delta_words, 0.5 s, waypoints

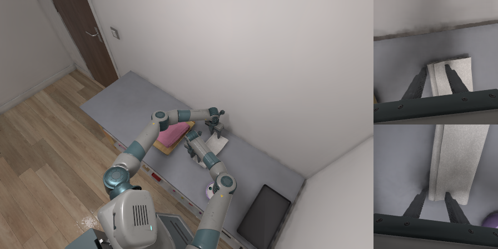R 44 1261 572, 10 99 -6, 77 -11 -63, 52. L 194 1261 759, 16 99 0, 76 -12 -64, 52. Base. Camera 1283, -1 83 56, 100 1 0

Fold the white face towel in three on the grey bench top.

R up 5 tipaway 9 tipleft 10 close 5 L left 1 up 5 near 1 tipaway 8 ccw 1 tipleft 10 close 5
